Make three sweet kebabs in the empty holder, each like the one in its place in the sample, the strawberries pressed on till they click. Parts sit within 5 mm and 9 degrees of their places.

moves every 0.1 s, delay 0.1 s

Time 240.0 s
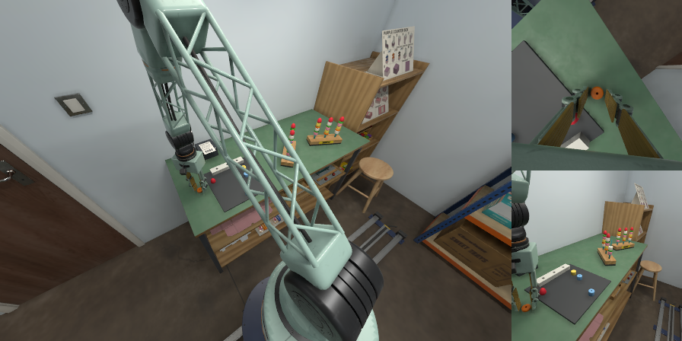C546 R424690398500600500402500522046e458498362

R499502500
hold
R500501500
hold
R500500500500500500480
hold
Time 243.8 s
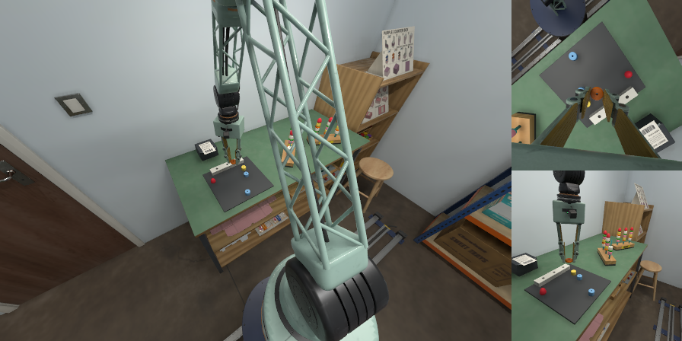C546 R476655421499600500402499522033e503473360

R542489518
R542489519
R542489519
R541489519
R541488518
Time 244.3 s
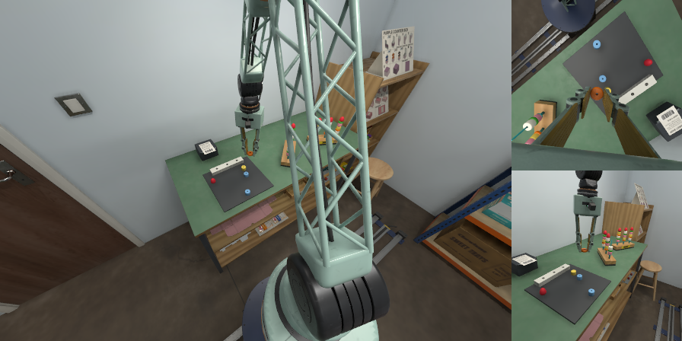C546 R498649431499600500402499521033e518471362

R541488518
R542488519
R543488520
R543488520
R543489519
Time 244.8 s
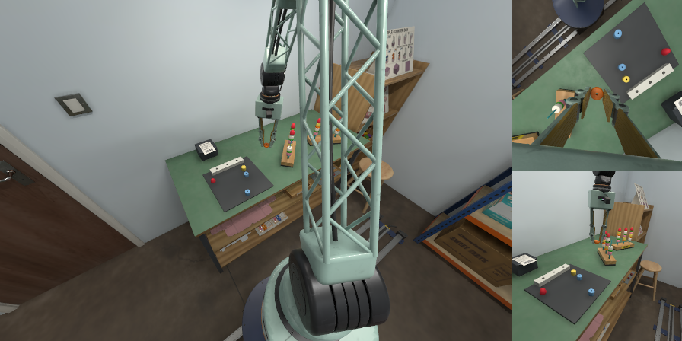C546 R521642441499600500402499522033e531470363

R542493518
R542495519
R541498519
R540500518
R534504516
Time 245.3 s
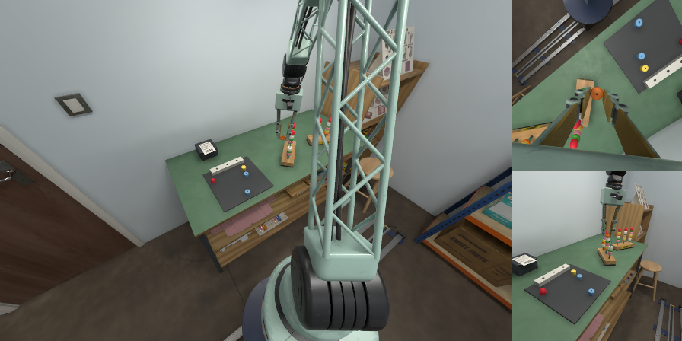C546 R544638451499600500402499522033e543472366

R526508513
R515512508
R506513504
R501509501
hold
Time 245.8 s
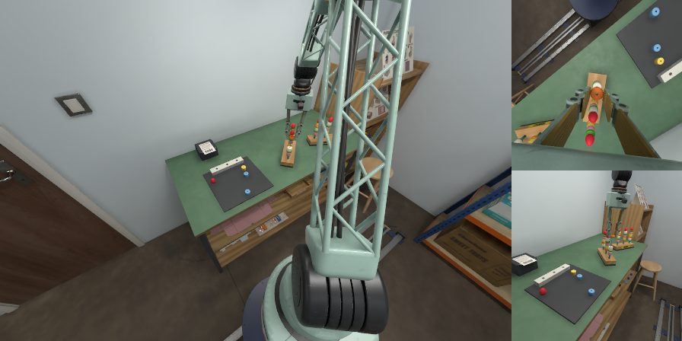C546 R556642457500600500402500522033e550476372

hold
hold
hold
R500501500
R500502501
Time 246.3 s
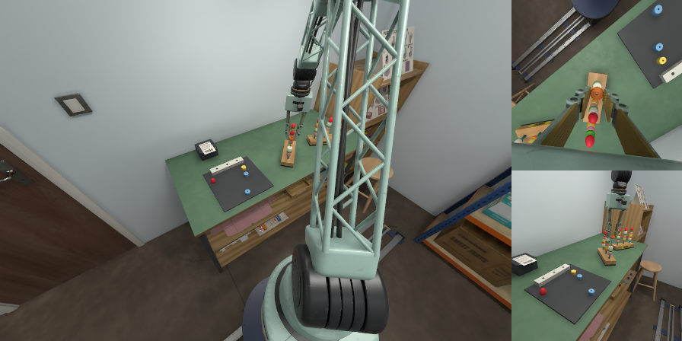C546 R556643457501600501402500522033e549476372

R500504501
R500505501
R500505500
R500503499
R501503499
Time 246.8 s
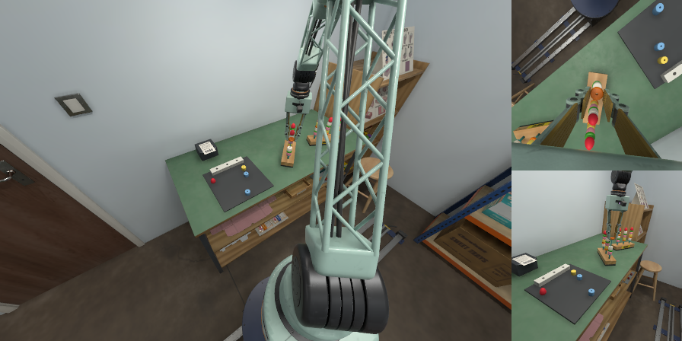C546 R556645457501600500402500522033e550478374

R500503500
R500504500
R500504500
R500504500
R500505499
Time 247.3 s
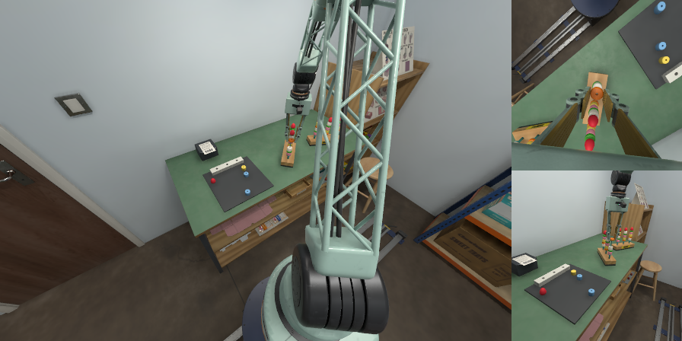C546 R556647457501600501402500522033e550478374

R500505499
hold
hold
hold
R500509500
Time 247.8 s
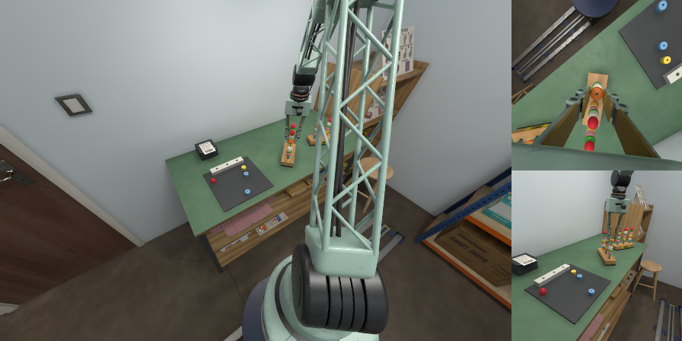C546 R556649457501600501402500522033e550479375

R500519500
R499523501
R499518501
R500510501
R500503500501500500514
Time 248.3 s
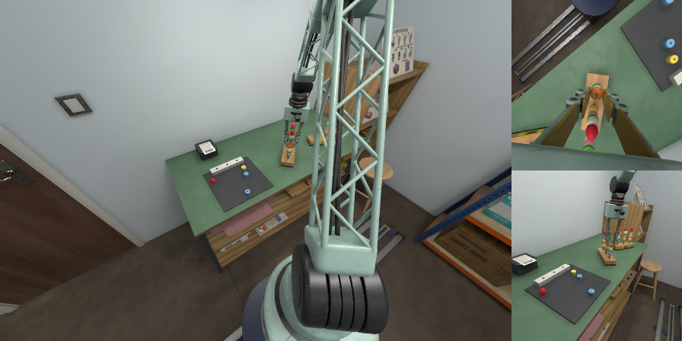C546 R556658457501600500402501522033e550483380

R500499499500500500513
R500499500
hold
hold
hold
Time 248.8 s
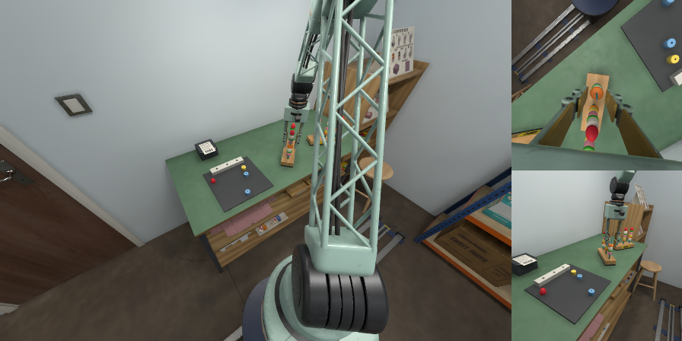C546 R556658457501600500402501522046e550484381

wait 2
R500497500
R500493501
R500487501
R500482500
R501474499
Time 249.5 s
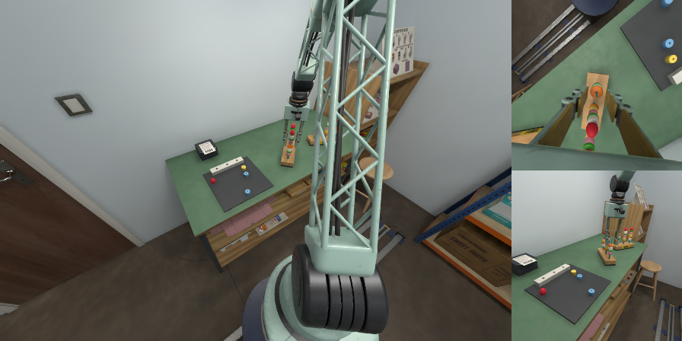C546 R556655457501600500402501522046e550482379

R499467499
R491463498
R480465495
R467478492
R457493490
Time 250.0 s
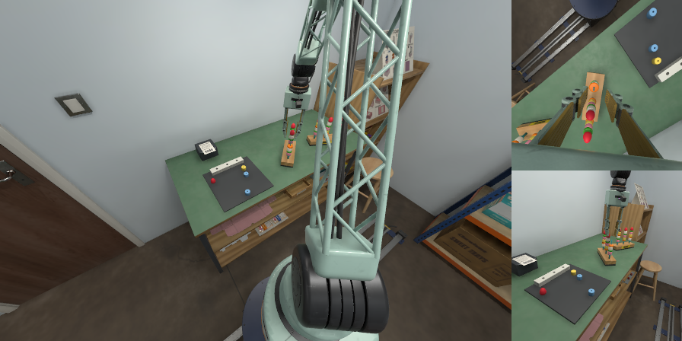C546 R552637456501600501402500522046e547473369

R453505490499499500500
R453509489500498501500
R454514489500497501500
R455519488499497501500
R456523489499497501500
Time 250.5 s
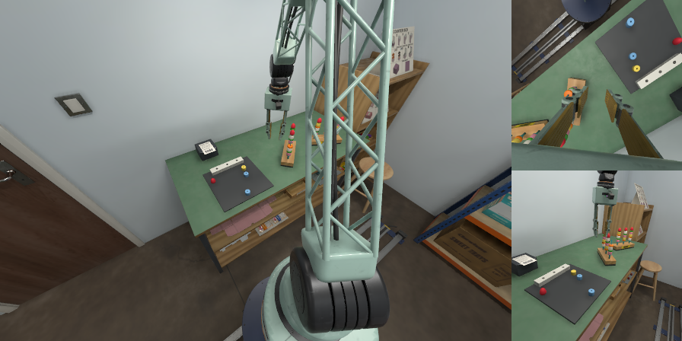C546 R528639450502600501402501519046e534472366

R457524489500497502500
R458524489500497502500
R460524489500497502500
R460524489
R460525489500498501500
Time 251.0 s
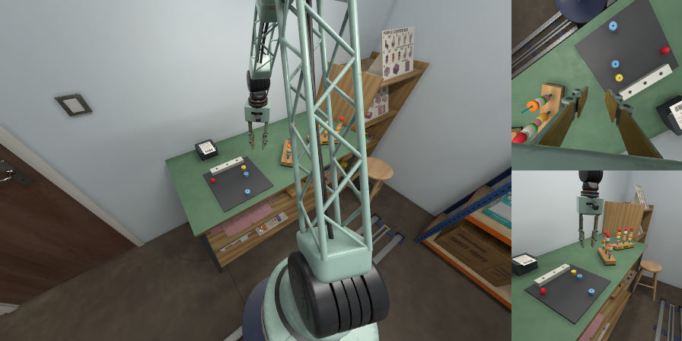C546 R505652444502600501401502514046e520476370

R463529491500497501500
R468535493500497502500
R476540496500498502500
R484542497
R493538498
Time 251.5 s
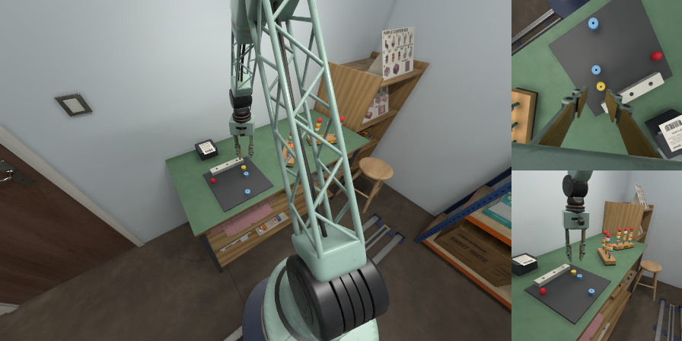C546 R487669440502600500400502510046e506486378

R499532498
R501523499
R500517500
R500508500
hold
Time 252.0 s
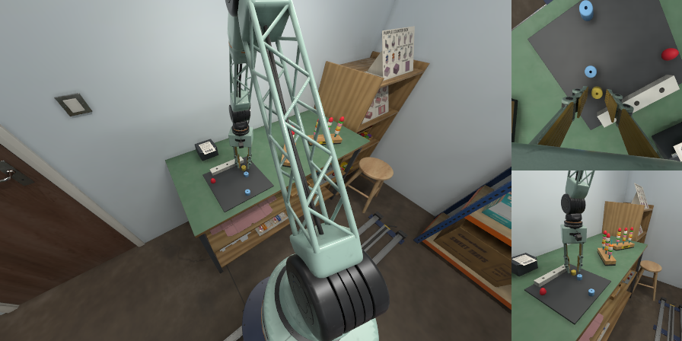C546 R484685439501600500400501509046e502496386

hold
hold
hold
R500503500
R500506500
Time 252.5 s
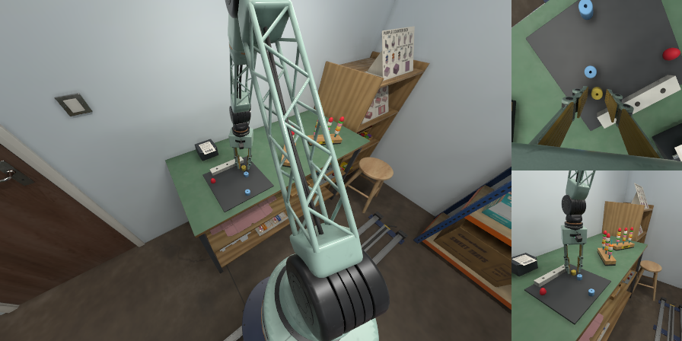C546 R484685439500600501400500509046e502497386

R499508500
R499506500
R500504501
R500502501
hold
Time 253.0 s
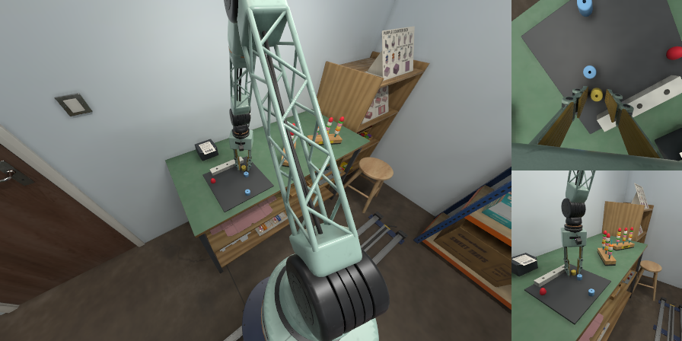C546 R484689439500600500400500509046e501499388

R500500500
R500500500500500500475
hold
hold
hold
hold
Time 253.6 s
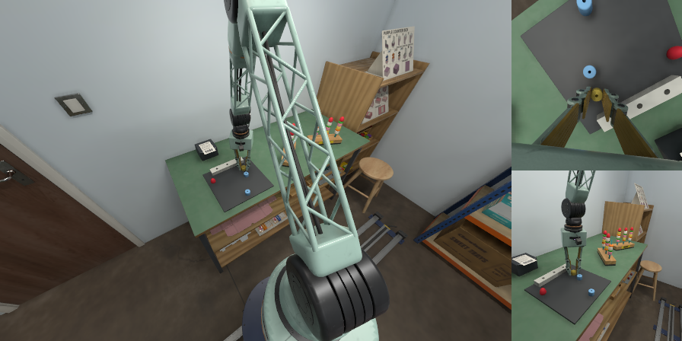C546 R484689439500600500400500509028e501499388

hold
hold
R500500500500500500504
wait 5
R500497500
R500494499
R500491499
R500488500
R501485500
